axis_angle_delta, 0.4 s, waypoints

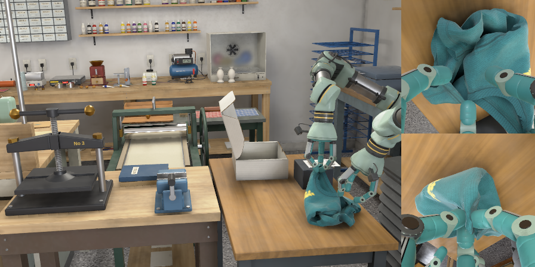R 467 -22 129, 10 19 -98, -98 -15 -13, 2, tips 0 -9 144, 8 6 143, -7 1 142. L 413 86 89, 33 -24 -91, 92 30 26, 39, tips 0 28 147, 24 -14 146, -24 -14 146. Base. Camera 928 1251 622, -7 -96 -27, -100 8 -3

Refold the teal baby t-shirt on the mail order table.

right position: 0.0 0.0 0.0; gripper: 1.3; thumb: 0.0 1.8 -1.1; index: -2.3 -1.4 -1.8; middle: 2.2 -0.9 -1.6
left position: -0.5 -2.4 -2.1; rotation: 0.28 -0.60 -0.75 15.5; gripper: 3.9; thumb: 0.0 0.0 0.0; index: 0.0 0.0 0.0; middle: 0.0 0.0 0.0
base: 0.0 0.0 0.0
